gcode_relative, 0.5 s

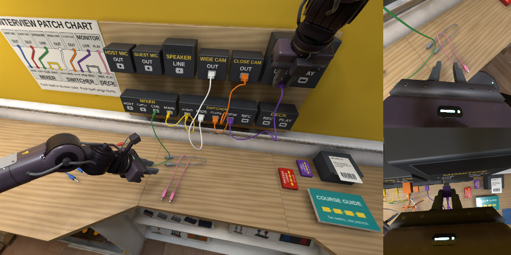R 549 -274 424, 39 -9 -91, -22 -98 0, 19. L 474 126 131, 35 -51 -79, -82 -57 0, 30. Base. Head -2 44. Camera 137 -3 656, 72 -3 -70, -4 -100 0

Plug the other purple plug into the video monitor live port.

T1 G91 G1 X8.2 Y-3.9 Z-1.2 A0.5 B-0.4 C0.5 S0.0
